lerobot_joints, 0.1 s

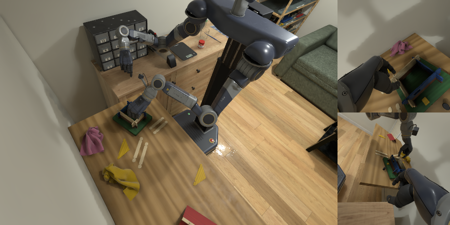R joints 62 46 -46 83 80 -100 -67, 465 -300 132, 5 15 -99, 34 93 16, 21, tips 15 22 124, 15 72 126, 6 43 74, -10 40 66, -21 39 60. L joints 0 46 -48 81 2 -84 56, 584 -13 115, 10 -7 -99, -99 -12 -9, 14, tips 15 -27 125, 16 -68 126, 6 -44 74, -10 -40 66, -21 -39 59. Torso joints 614. Base. Camera 777 496 904, -37 -44 -82, -83 55 8
{"right_j1.pos": 62.4, "right_j2.pos": 45.6, "right_j3.pos": -45.7, "right_j4.pos": 82.5, "right_j5.pos": 80.5, "right_j6.pos": -100.4, "right_j7.pos": -66.9, "right_grip.pos": 22, "right_thumb_x.pos": 15.3, "right_thumb_y.pos": 21.7, "right_thumb_z.pos": 124.4, "right_index_x.pos": 15.2, "right_index_y.pos": 72.0, "right_index_z.pos": 125.9, "right_middle_x.pos": 6.4, "right_middle_y.pos": 43.5, "right_middle_z.pos": 74.1, "right_ring_x.pos": -10.1, "right_ring_y.pos": 40.2, "right_ring_z.pos": 66.2, "right_little_x.pos": -21.2, "right_little_y.pos": 38.7, "right_little_z.pos": 59.6, "left_j1.pos": 0.3, "left_j2.pos": 46.2, "left_j3.pos": -48.2, "left_j4.pos": 80.7, "left_j5.pos": 2.4, "left_j6.pos": -83.8, "left_j7.pos": 55.7, "left_grip.pos": 15, "left_thumb_x.pos": 14.9, "left_thumb_y.pos": -26.5, "left_thumb_z.pos": 124.5, "left_index_x.pos": 15.5, "left_index_y.pos": -67.8, "left_index_z.pos": 125.9, "left_middle_x.pos": 6.0, "left_middle_y.pos": -44.0, "left_middle_z.pos": 74.1, "left_ring_x.pos": -10.1, "left_ring_y.pos": -40.3, "left_ring_z.pos": 66.0, "left_little_x.pos": -21.2, "left_little_y.pos": -39.1, "left_little_z.pos": 59.5, "t1.pos": 613.5, "forward.pos": 0.0, "left.pos": 0.0, "turn_left.pos": 0.0}

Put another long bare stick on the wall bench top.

{"right_j1.pos": 62.4, "right_j2.pos": 45.6, "right_j3.pos": -45.7, "right_j4.pos": 82.5, "right_j5.pos": 80.5, "right_j6.pos": -100.4, "right_j7.pos": -66.9, "right_grip.pos": 22, "right_thumb_x.pos": 15.4, "right_thumb_y.pos": 21.8, "right_thumb_z.pos": 124.4, "right_index_x.pos": 15.1, "right_index_y.pos": 72.1, "right_index_z.pos": 125.9, "right_middle_x.pos": 6.3, "right_middle_y.pos": 43.4, "right_middle_z.pos": 74.1, "right_ring_x.pos": -10.2, "right_ring_y.pos": 39.7, "right_ring_z.pos": 66.2, "right_little_x.pos": -20.9, "right_little_y.pos": 38.7, "right_little_z.pos": 59.7, "left_j1.pos": -6.8, "left_j2.pos": 52.9, "left_j3.pos": -46.6, "left_j4.pos": 69.6, "left_j5.pos": 2.5, "left_j6.pos": -88.3, "left_j7.pos": 63.7, "left_grip.pos": 15, "left_thumb_x.pos": 14.8, "left_thumb_y.pos": -26.6, "left_thumb_z.pos": 124.5, "left_index_x.pos": 15.4, "left_index_y.pos": -67.9, "left_index_z.pos": 125.9, "left_middle_x.pos": 5.9, "left_middle_y.pos": -44.0, "left_middle_z.pos": 74.2, "left_ring_x.pos": -10.1, "left_ring_y.pos": -40.3, "left_ring_z.pos": 66.1, "left_little_x.pos": -20.9, "left_little_y.pos": -39.1, "left_little_z.pos": 59.6, "t1.pos": 613.9, "forward.pos": 0.0, "left.pos": 0.0, "turn_left.pos": 0.0}
